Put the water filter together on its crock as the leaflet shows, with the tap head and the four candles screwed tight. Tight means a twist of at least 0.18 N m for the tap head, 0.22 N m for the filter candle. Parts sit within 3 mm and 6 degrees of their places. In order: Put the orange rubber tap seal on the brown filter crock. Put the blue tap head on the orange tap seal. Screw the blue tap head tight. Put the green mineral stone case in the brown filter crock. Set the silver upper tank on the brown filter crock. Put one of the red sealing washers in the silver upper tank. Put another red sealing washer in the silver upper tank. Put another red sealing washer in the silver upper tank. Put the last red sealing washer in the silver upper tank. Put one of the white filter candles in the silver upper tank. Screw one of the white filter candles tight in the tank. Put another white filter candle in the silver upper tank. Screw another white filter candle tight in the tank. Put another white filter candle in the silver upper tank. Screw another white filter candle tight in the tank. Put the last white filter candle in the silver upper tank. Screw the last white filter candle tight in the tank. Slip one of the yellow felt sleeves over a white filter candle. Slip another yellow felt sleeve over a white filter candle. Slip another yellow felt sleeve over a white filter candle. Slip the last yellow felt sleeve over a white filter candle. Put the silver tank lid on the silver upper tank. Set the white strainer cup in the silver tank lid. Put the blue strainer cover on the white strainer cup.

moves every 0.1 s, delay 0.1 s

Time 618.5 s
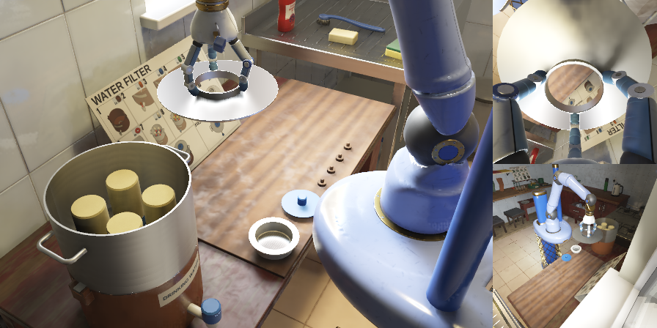C538 R485611460500600501406500534090t500445647i546527647m456526647e549529415

R482498469499499500500
R482500470499499500500
R482500469
R481500468500499500500
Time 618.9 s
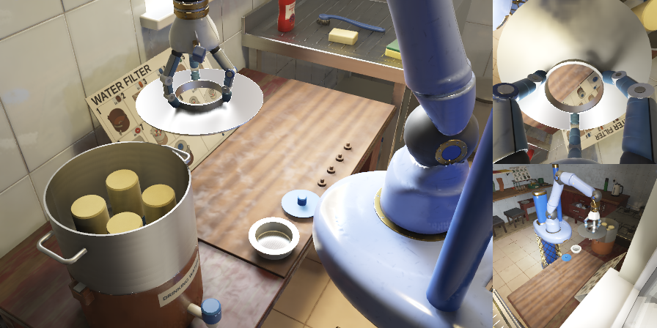C538 R477610446501600500406501533090t500445647i546527647m456526647e548529412

R480499469e490504489
R479499469499499500500
R479499469499498500500
R480501470
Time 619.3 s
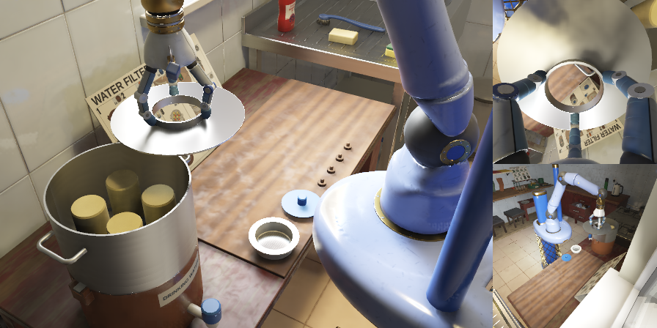C538 R468610432501600500405501532090t500445647i546527647m456526647e544531408

R481502469500499501500
R481501467
R481499467500499501500
R481500467
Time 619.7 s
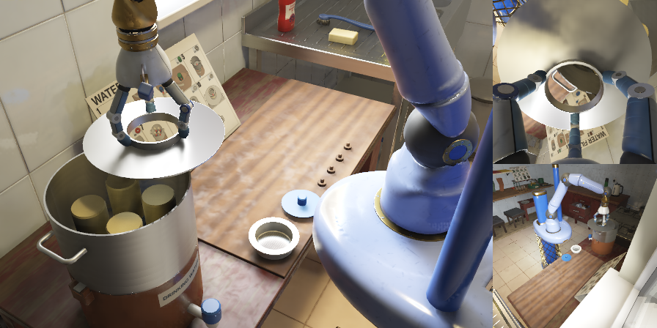C538 R459611418501600500405501530090t500445647i546527647m456526647e538534404

R480500468499499500500
R481501468499499500500
R484503471
R489506479500499501500
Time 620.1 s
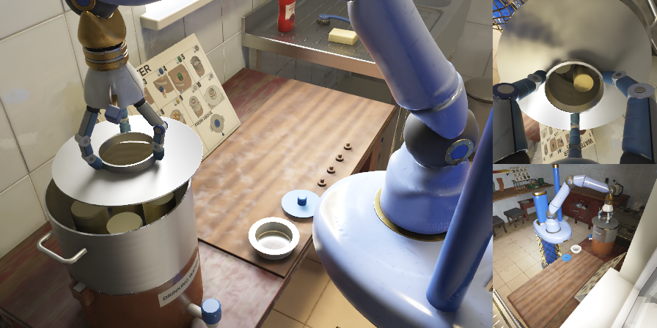C538 R451611403501600500404501529090t500445647i546527647m456526647e532538399

R492508487
R495508495
R498507499
R500505500
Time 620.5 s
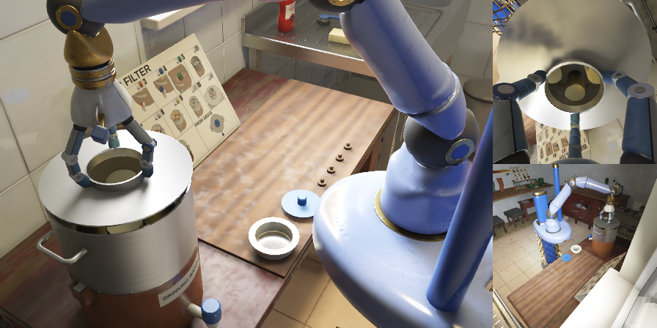C538 R448615398501600500404501528090t500445647i546527647m456526647e528541397

R500503500
hold
hold
hold
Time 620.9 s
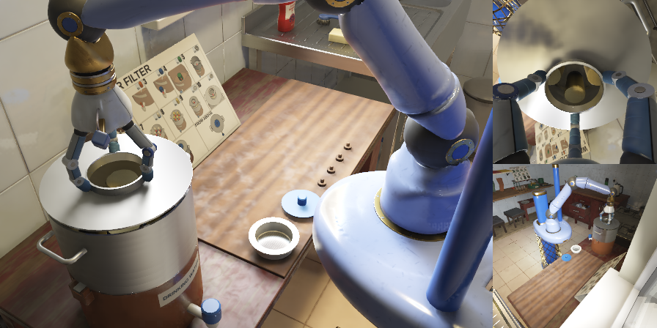C538 R448616398500600500404500528090t500445647i546527647m456526647e528541397

hold
R500499500
R500500500
R500501500
R500502500
R499502500
R500502500
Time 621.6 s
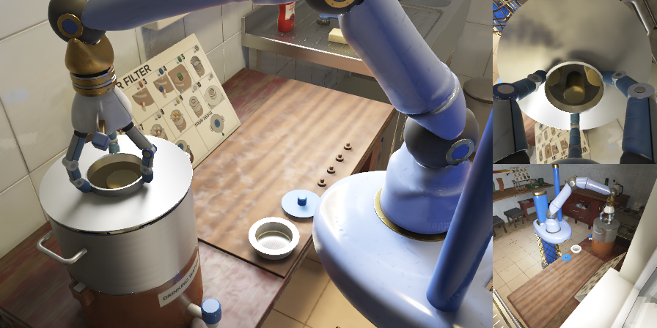C538 R448617398500600500404500528090t500445647i546527647m456526647e528542397

R501502500
R501502500
R501502500
R501502500i473486495m527487495
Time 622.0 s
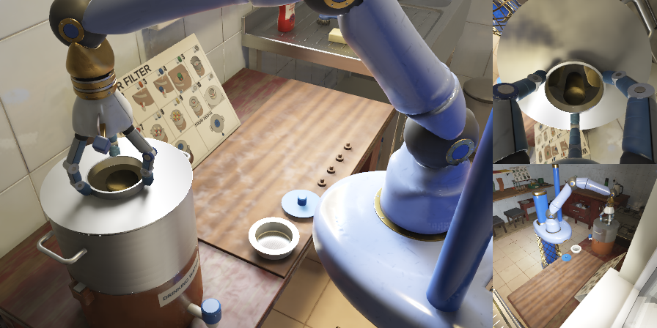C538 R448619398500600500404500528090t500445647i546527647m456526647e527542397

R501502500
R500501500
Rt500522496i473482493m525484493
hold
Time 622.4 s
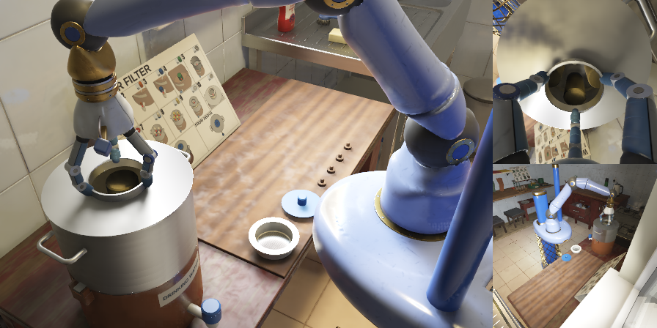C538 R448620398500600500404500528087t500446647i544527647m458525647e527542397

R500501500
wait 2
Rt500511499i486491498m513492498
Rt500500501i500500501m500500501
Rt500499500i501500500m499500500
Rt500499500i501501500m499501500
Rt500499500i501501500m499501500
Rt500498500i502501500m498501500
Rt500492500i507503500m490506500
Rt500489500i510504500m484508499
Rt500493500m484509499
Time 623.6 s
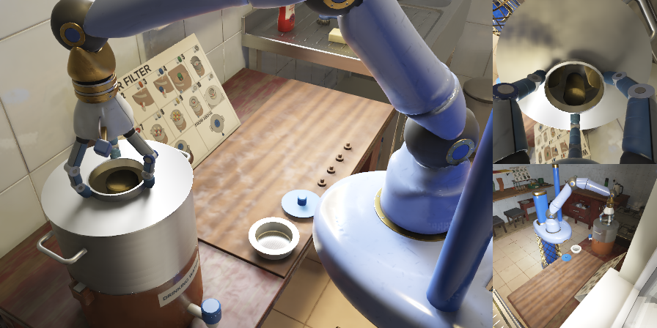C538 R448620398500600500404500528094t500443647i547529647m455527647e527542397

Rm491504499
Rm500500499
R500500500m503498501
Rm503498501
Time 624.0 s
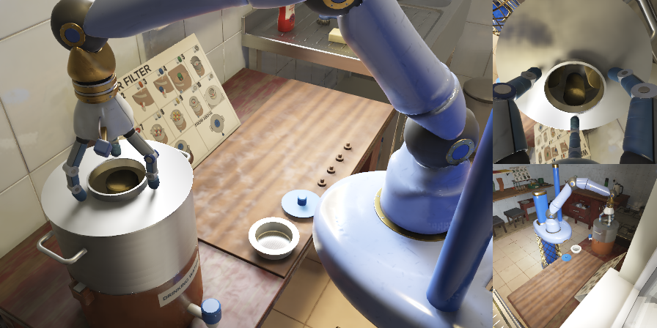C538 R448620398500600500404500528113t500436647i555532647m443533646e527542397

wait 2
R500498500t500496500i504502500m498502500
R499495500t500494500i506503500m495503500
R500492500m496503500e500501497
R501489501e502499497
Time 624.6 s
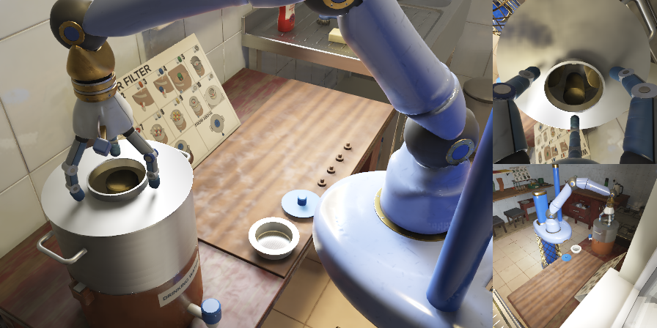C538 R447619398500600500404500528119t500433647i558534647m442534647e527542397

R503484502500501500500
R507482506500503500500
R520487515500508500500
R532493523500513500500
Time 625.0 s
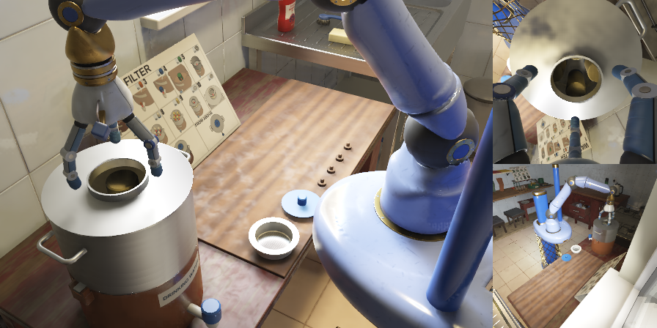C538 R449613400500600500405500530124t500430647i561535647m440535647e529540396

R538496527500514499500
R538498528500515499500
R538497529500515499500
R539496530500515499500
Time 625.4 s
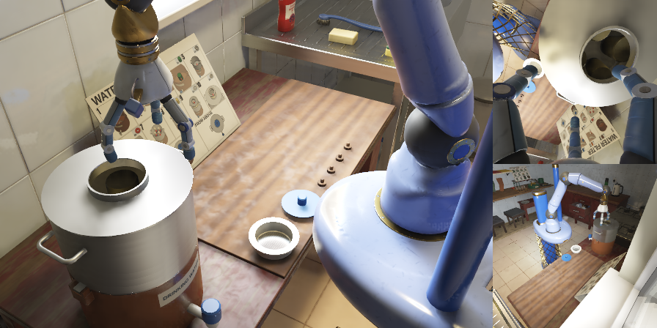C538 R464611411500600499413500549124t500430647i561535647m440535647e543532401

R538498531501515499500
R536501530501516499500
R536504527501517499500
R536509522500517499500
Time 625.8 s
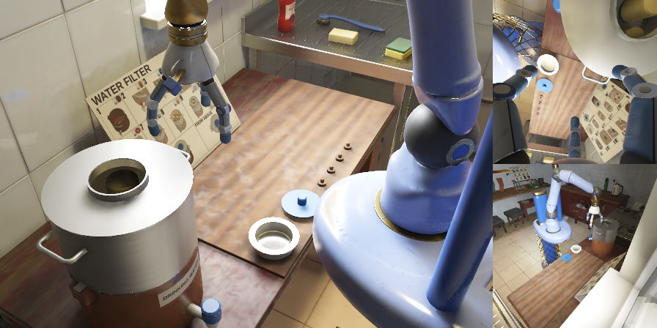C538 R480610424500600500427500568124t500430647i561535647m440535647e557526406

R534517517500517499500
R532525513500517499500
R528533507500517499500
R525538503501517499500
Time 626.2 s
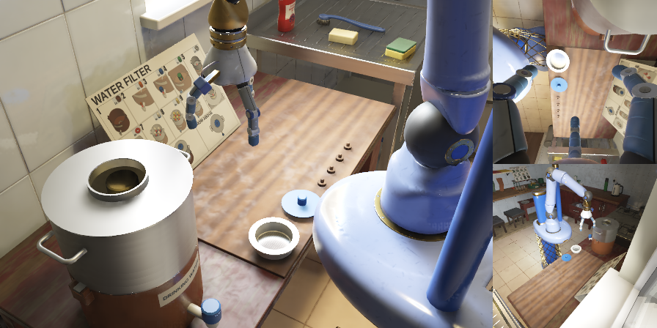C538 R495618432500600499447501585124t500430647i561535647m440535647e567524410

R523541499501517500500
R522543496500516500500
R519542495500513500500
R516540496500512500500
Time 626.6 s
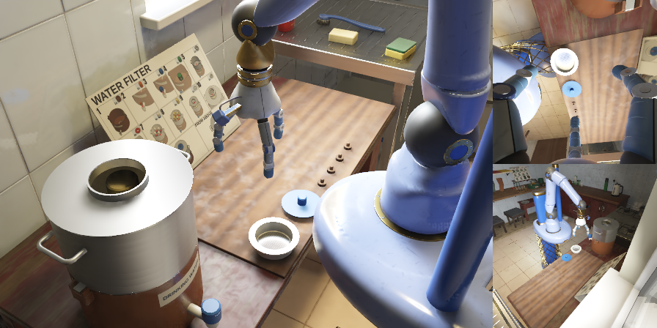C538 R505636432501600500470501595124t500430647i561535647m440535647e566525410

R513535496500509500500
R511532495500506500500
R509529496500504501500e477506494
R508527498500503501500e476507495
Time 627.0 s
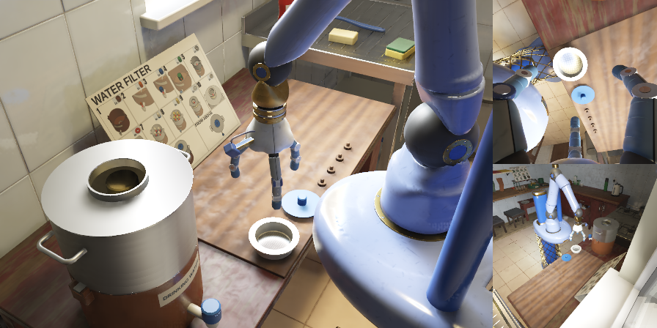C538 R511652430501600499484501599124t500430647i561535647m440535647e557526409

R506527498e475509499
R504528497500501500500e473511503
R502528497
R502527498
